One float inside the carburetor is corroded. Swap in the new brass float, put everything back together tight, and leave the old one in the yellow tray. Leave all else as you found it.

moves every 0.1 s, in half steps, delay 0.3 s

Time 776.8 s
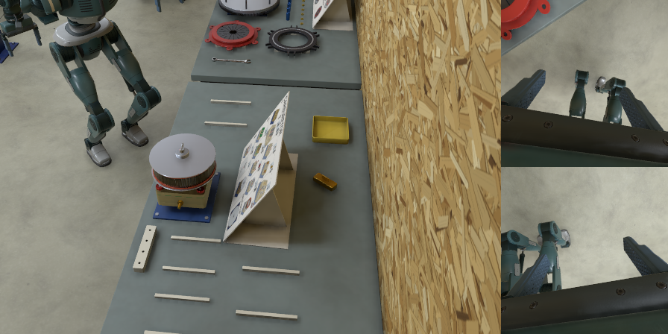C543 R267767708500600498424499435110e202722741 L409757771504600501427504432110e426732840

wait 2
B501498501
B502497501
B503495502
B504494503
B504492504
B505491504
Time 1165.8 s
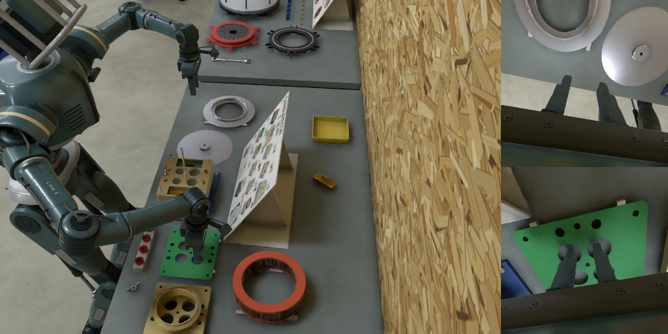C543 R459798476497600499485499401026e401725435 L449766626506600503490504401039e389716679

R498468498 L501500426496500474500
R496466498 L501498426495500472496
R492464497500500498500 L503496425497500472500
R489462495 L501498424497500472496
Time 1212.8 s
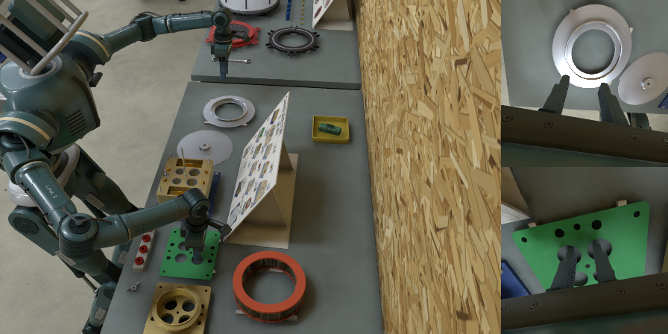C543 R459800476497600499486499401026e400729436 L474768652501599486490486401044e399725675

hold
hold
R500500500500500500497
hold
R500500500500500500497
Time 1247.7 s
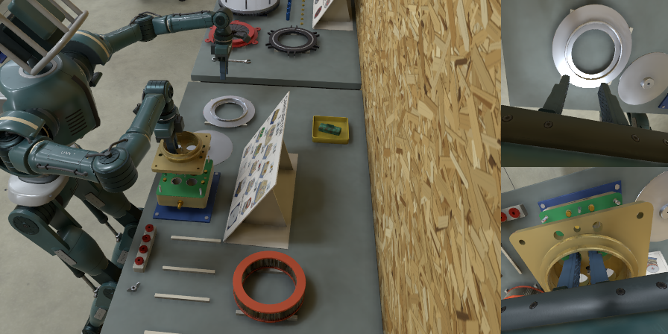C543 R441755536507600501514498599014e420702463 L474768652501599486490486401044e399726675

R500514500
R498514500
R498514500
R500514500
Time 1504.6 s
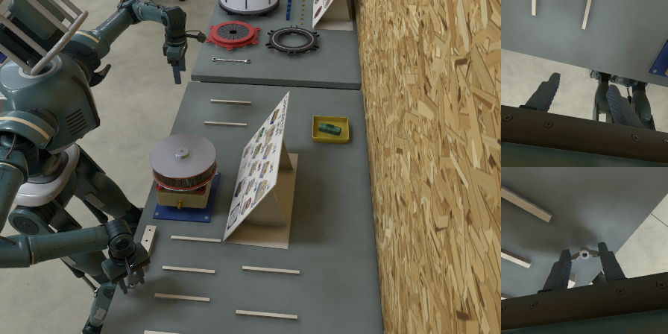C543 R417796447500600499419499442040e353717416 L439748622502600504491504401071e390711680

R506458519500478500500
R507454523500472500500
R507450525500468500500
R505450528500468502500
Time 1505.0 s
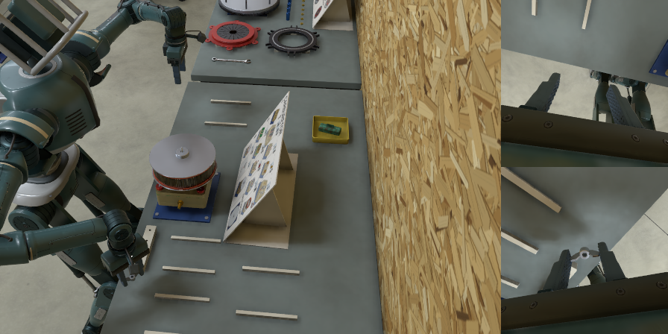C543 R418789450500600499425499434040e352716416 L439748622502600504491504401071e390711680

R505450530500468500500
R505450530500468500500
R507452527500468500500
R507452527500468500500
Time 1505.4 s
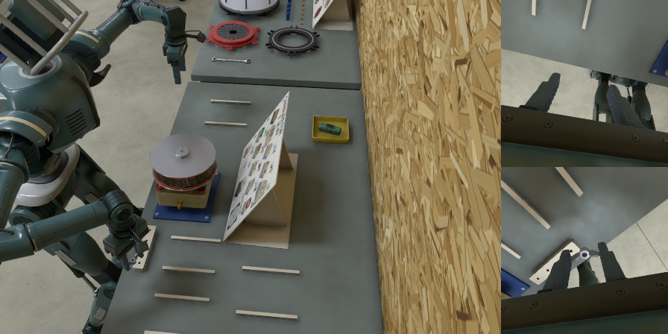C543 R419778455500600499442499418040e355715416 L439748622502600504491504401071e390711680

R507450529500468500500
R508452531500470502500
R508456533500470502500e535484506
R511462539500470500500
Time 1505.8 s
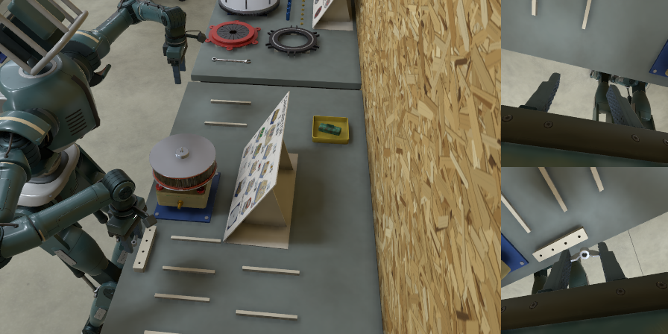C543 R420767461501600499464499407040e360714417 L439748622502600504491504401071e390711680

R513468547500470500500
R516472550500472500500
R520472554500472500500
R520474554500472500500e557482524 L500500500
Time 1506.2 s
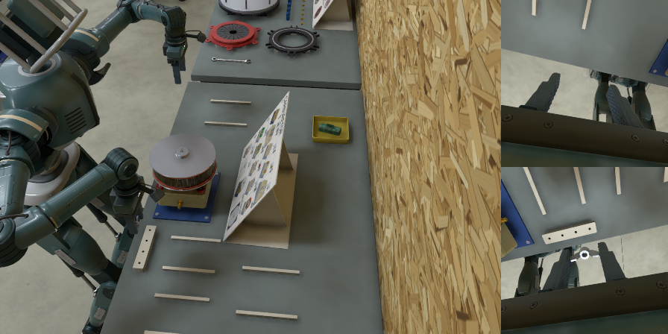C543 R422757469501600499487499401040e368711418 L439748622502600504491504401071e390709680

R518474554500472500500 Le500506500
R518470554500472500500e554484528
R518472554502472500500 Le498494500
R518476552502474500500
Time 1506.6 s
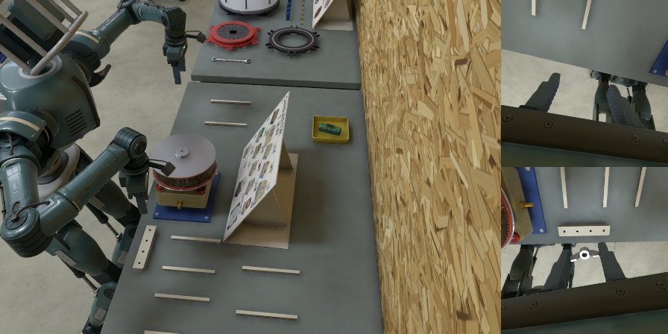C543 R426752481501600498509498400040e380709422 L439749622502600504491504401071e390711680

R520474554500474498500
R518478554500472500500
R518480554500474500500
R518486554500476500500
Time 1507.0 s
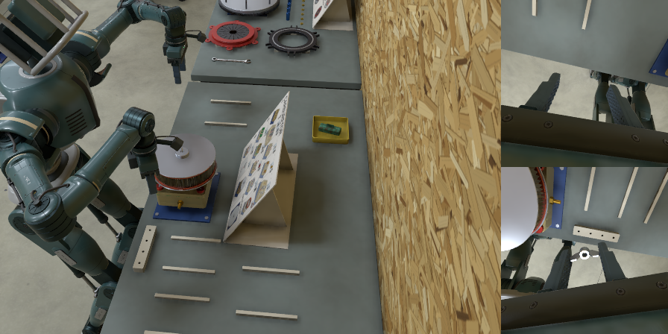C543 R431745493501600499530499405040e392704429 L439748622502600504491504401071e390710680

R518492552502476500500
R518496550502476500500
R518500550500478498500
R516500550500480498500
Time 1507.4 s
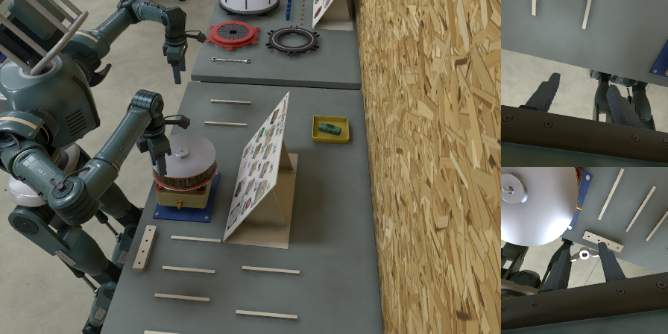C543 R435741505501600499548499412040e403702438 L439748622502600504491504401071e390710680

R516498550500480500500
R518498550500478500500
R518500550500478500500
R518500550502480500500
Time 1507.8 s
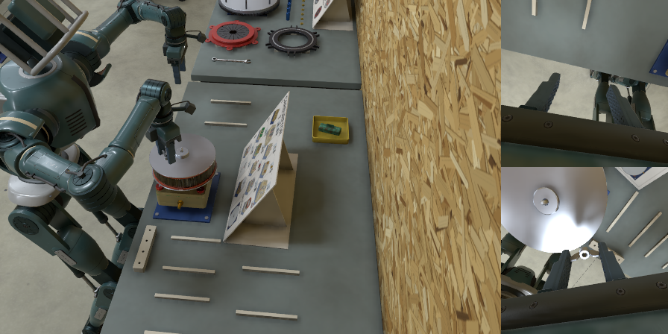C543 R439741516502600499562499422040e411701447 L439748622502600504491504401071e390710680

R518500548502480500500
R515500545500480498500
R513502539500484498500
R509504527500490500500
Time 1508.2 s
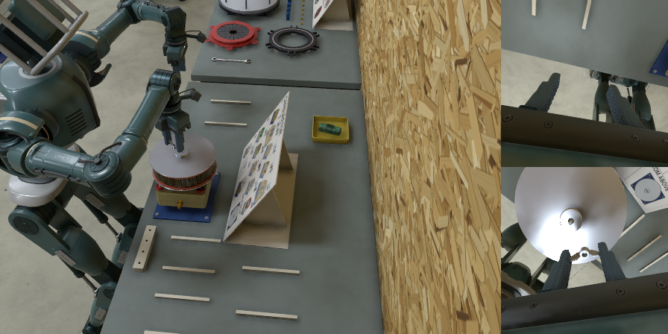C543 R443741527501600500574499433040e418701458 L439748622502600504491504401071e390710680

R506508515500494500500
R503510508502496500500
R500508502
R500506498500500500500
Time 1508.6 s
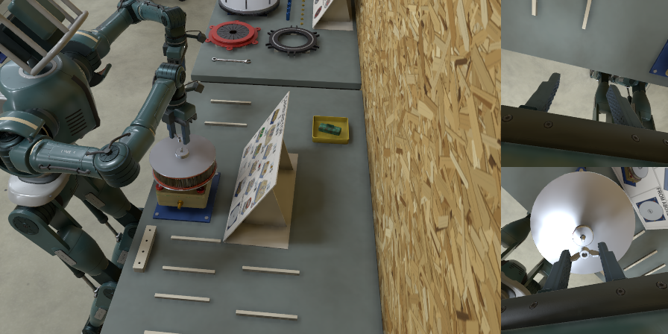C543 R445742534502600500581499441040e421701466 L439748622502600504491504401071e390710680

hold
hold
hold
R500502500
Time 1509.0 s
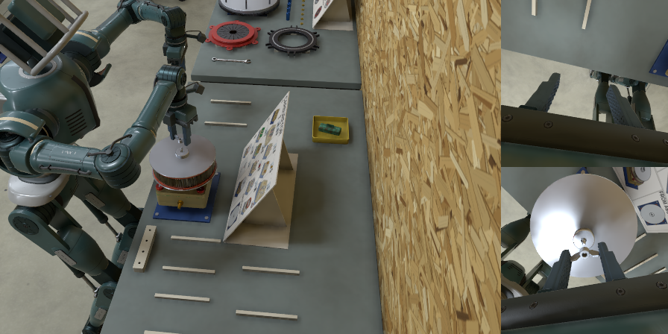C543 R446743535502600501582499442040e422702466 L439748622502600504491504401071e390710680

hold
R500506500
R500510502
R500512502
R498512502
R498512500
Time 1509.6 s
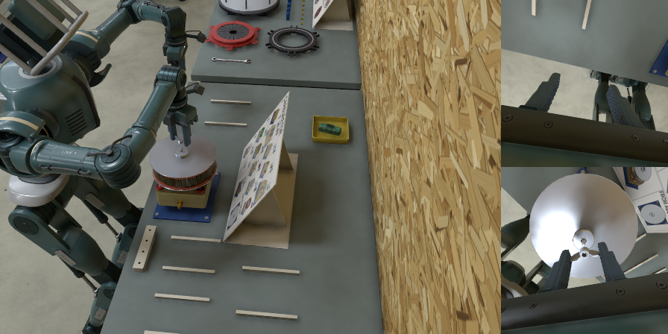C543 R446744535502600500582499442040e422702466 L439748622502600504491504401071e390710680

R500510500
R502508500
R500508500
R500508500
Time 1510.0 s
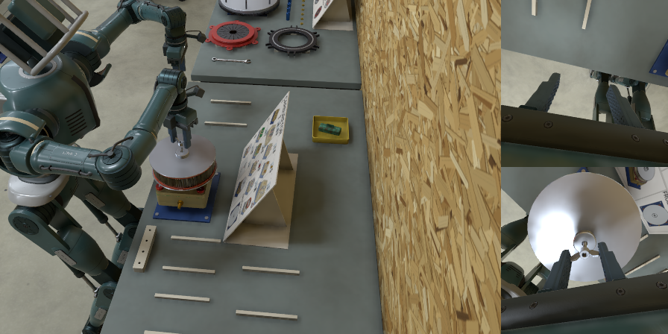C543 R445747535502600500582499442040e422704466 L439748622502600504491504401071e390710680

R500506500
R500504500
R500504500
R500504500
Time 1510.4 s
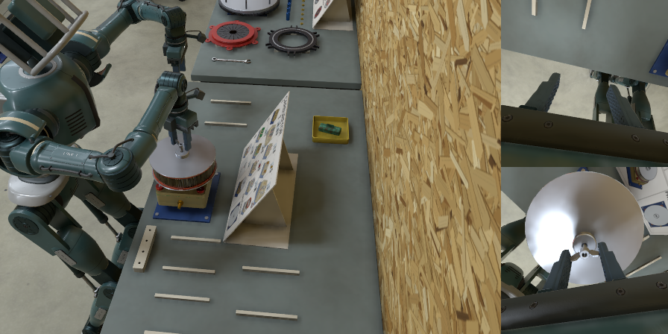C543 R445749535502600500582499442040e422705466 L439748622502600504491504401071e390710680

R500504500
R500504500
R500504500
hold
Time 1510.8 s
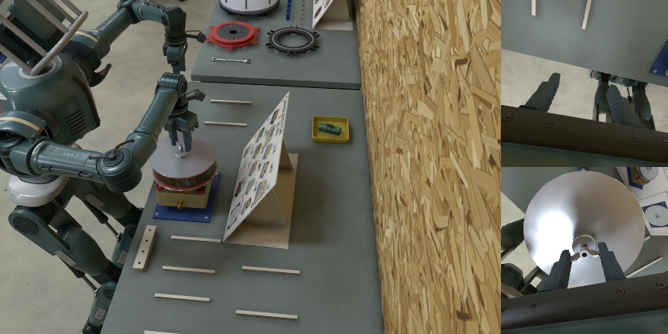C543 R446750535502600500582499442040e422705466 L439748622502600504491504401071e390710680

hold
hold
hold
R500502500
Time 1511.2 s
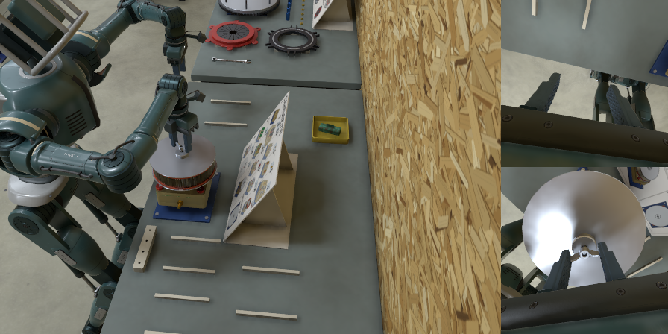C543 R446750535502600500582499442040e422706466 L439748622502600504491504401071e390710680

R500504500
R500506500
R500506500
R500506500
R500506500
hold
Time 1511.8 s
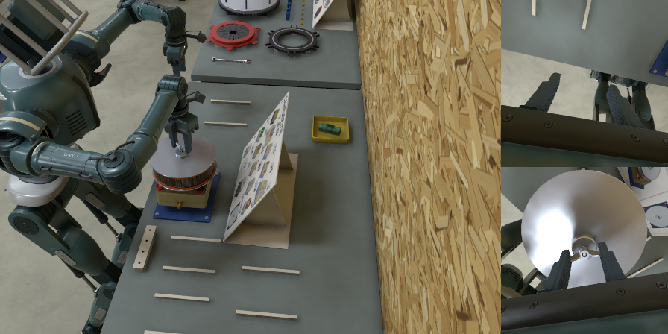C543 R446751535502600500582499442040e422706465 L439748622502600504491504401071e390710680

R500504500
R500506500
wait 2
R500506500500510500500
R500506500500526500500
R500506500498548500500
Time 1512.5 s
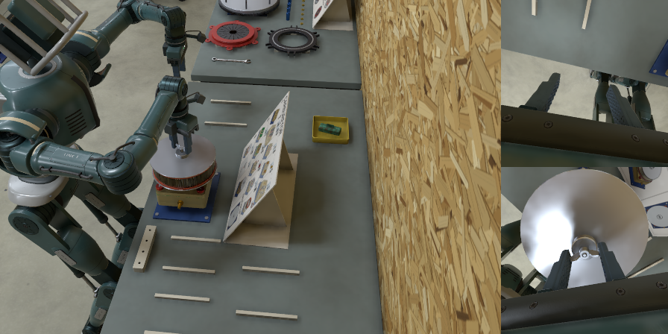C543 R445752535502600501582499442040e422706465 L439748622502600504491504401071e390710680

R500506500498570500500
R500506500500588500500e498490500
R500506500500600500500
R500506500500604500500
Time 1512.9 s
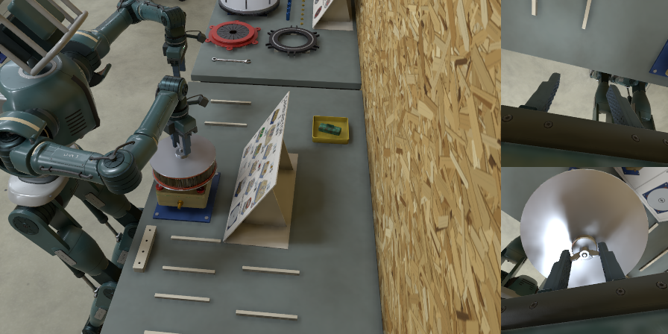C543 R445752535501600500563499422040e422706465 L439748622502600504491504401071e390710680

R500506500500606500500
R500506502500606500500
R500506502500606500500
R500506502500604500500
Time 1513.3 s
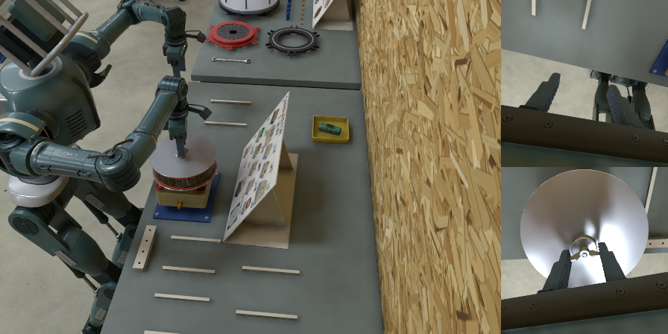C543 R445752536501600499493499400040e422704465 L439748622502600504491504401071e390711680

R500506502500606500500
R500506502500606500500
R500504502500604500500e498486500
R500504502500606500500
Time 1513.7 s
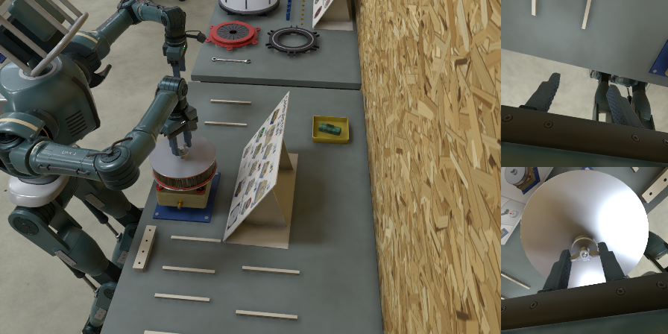C543 R445752536500600498424499436040e421703465 L439748622502600504491504401071e390711680

R500504502500606500500
R500504502502606500500
R500504502502606500500
R500504502500606500500
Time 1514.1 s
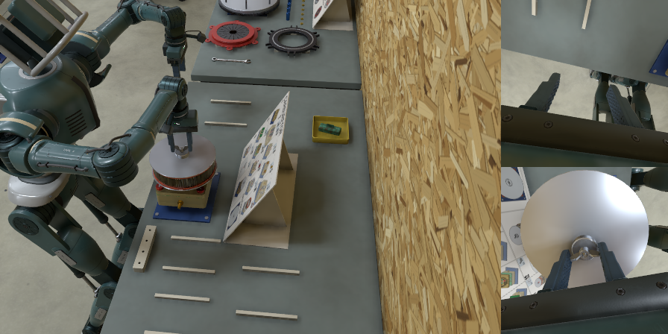C543 R446752536499600499401499510040e421700465 L439748622502600504491504401071e390711680

R500504502500604500500
R502504502500606500500e498482502
R502504502500606500500
R502504502500606500500
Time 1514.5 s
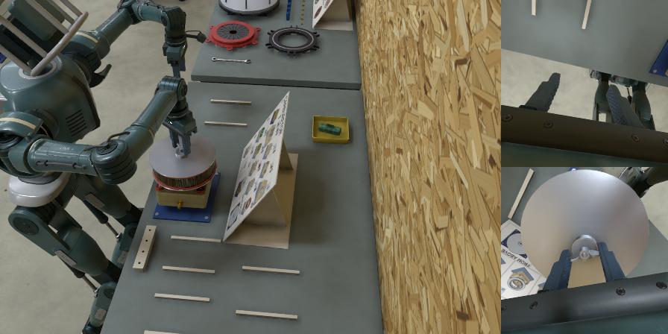C543 R447752536499600500438499578040e420698465 L439748622502600504491504401071e390711680

R502504502500606500500
R502504502500606500500
R502504502500606500500
R502504502500606500500e494480503
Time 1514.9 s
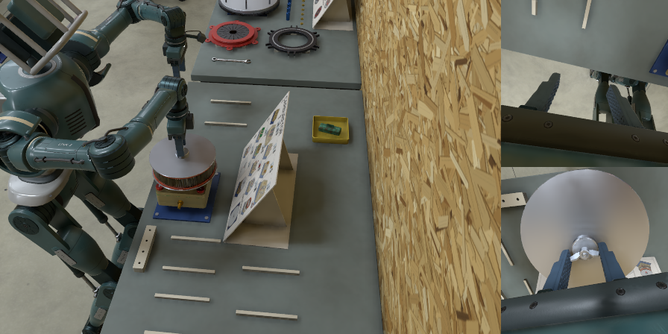C543 R447752536499600501513499599040e420694465 L439748622502600504491504401071e390710680

R502504500500604500500
R502504500500594500500
R502504500500580500500
R502504500500558500500
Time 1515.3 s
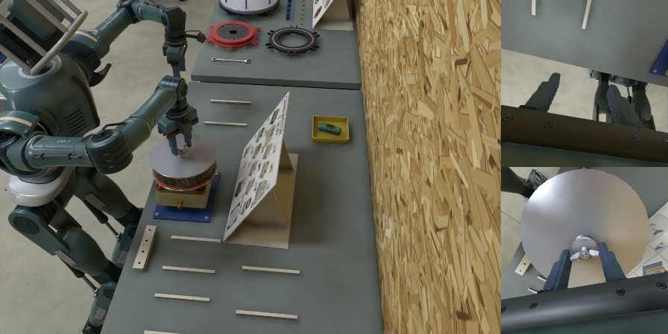C543 R446752535500600502580499560040e419691466 L439748622502600504491504401071e390710680

R502504500500536500500
R502504500500518500500
hold
hold
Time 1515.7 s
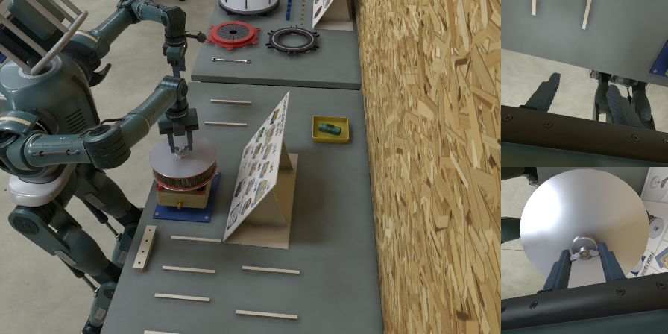C543 R446752535501600501599499512040e418688467 L439748622502600504491504401071e390710680

R502504500500500500515
R502504500500500500512
hold
hold
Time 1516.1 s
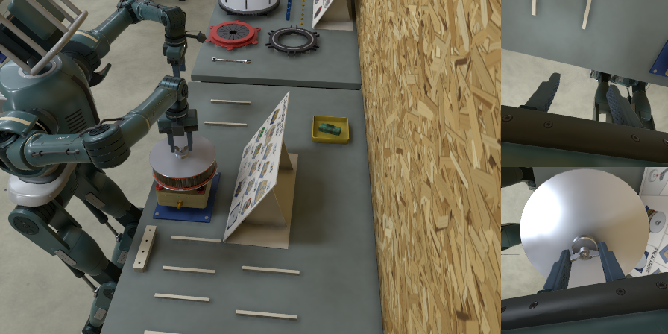C543 R446752535501600501600499507040e418688467 L439748622502600504491504401071e390710680

hold
R500500500500490498500
R500500500500476500500
R498500500500452500500
R500500500500432500500
